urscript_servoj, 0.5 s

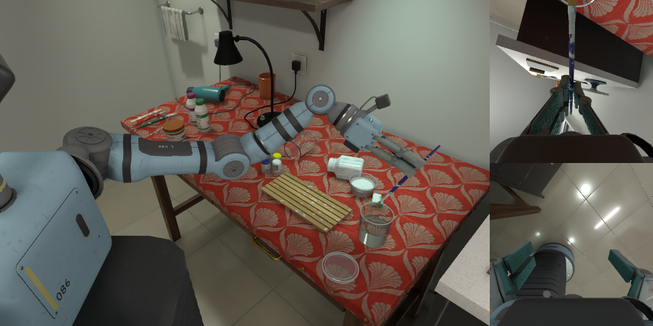R joints 70 0 46 0 -115 0, 552 -212 70, 0 0 -100, 0 -100 0, 120. L joints 67 20 56 48 -72 158, 693 269 222, 78 -43 -45, 37 91 -21, 6. Torso joints 190. Camera 417 -304 651, -10 80 -59, 99 7 -7
servoj([1.2162, -0.0003, 0.7962, -0.0005, -2.0130, 0.0003]) # right
rq_move(0) # right
servoj([1.1686, 0.3495, 0.9696, 0.8377, -1.2589, 2.7585]) # left
rq_move(241) # left
set_torso([0.190])

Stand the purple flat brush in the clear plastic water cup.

servoj([1.2151, -0.0007, 0.7918, -0.0007, -2.0077, 0.0005]) # right
servoj([1.1466, 0.3519, 0.9827, 0.8436, -1.2495, 2.7570]) # left
rq_move(255) # left
set_torso([0.189])
